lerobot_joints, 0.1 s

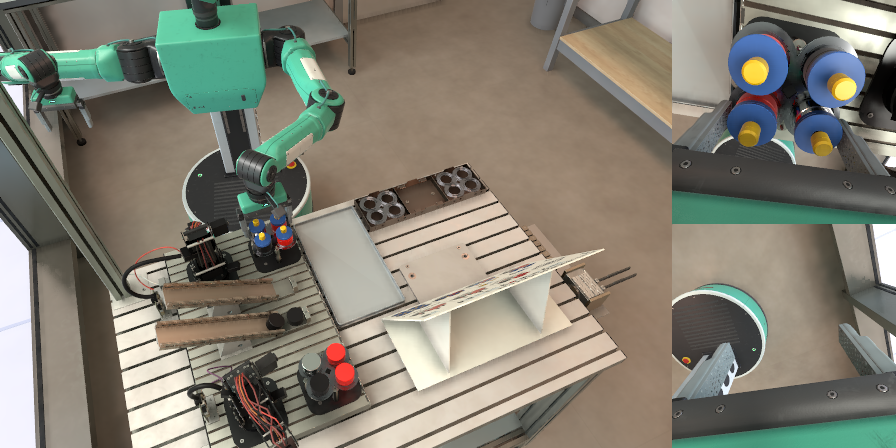R joints 107 98 -73 134 -67 116 -139, 294 -449 923, -1 -1 -100, 0 -100 1, 110. L joints 95 12 -74 48 -98 106 -130, 766 125 907, 0 0 -100, 25 -97 0, 105. Torso joints 414. Base. Camera 1591 198 1926, -62 8 -78, 14 99 -1
{"right_j1.pos": 107.1, "right_j2.pos": 98.4, "right_j3.pos": -73.4, "right_j4.pos": 134.4, "right_j5.pos": -67.0, "right_j6.pos": 115.8, "right_j7.pos": -139.3, "right_grip.pos": 100, "left_j1.pos": 95.2, "left_j2.pos": 12.4, "left_j3.pos": -73.8, "left_j4.pos": 48.4, "left_j5.pos": -97.8, "left_j6.pos": 106.2, "left_j7.pos": -129.9, "left_grip.pos": 95, "t1.pos": 414.3, "forward.pos": 0.0, "left.pos": 0.0, "turn_left.pos": 0.0}

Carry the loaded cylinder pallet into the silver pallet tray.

{"right_j1.pos": 107.1, "right_j2.pos": 98.3, "right_j3.pos": -73.4, "right_j4.pos": 134.3, "right_j5.pos": -67.0, "right_j6.pos": 115.8, "right_j7.pos": -139.2, "right_grip.pos": 100, "left_j1.pos": 95.1, "left_j2.pos": 12.4, "left_j3.pos": -73.8, "left_j4.pos": 48.2, "left_j5.pos": -97.8, "left_j6.pos": 106.1, "left_j7.pos": -130.0, "left_grip.pos": 96, "t1.pos": 414.1, "forward.pos": 0.0, "left.pos": -0.2, "turn_left.pos": 0.0}
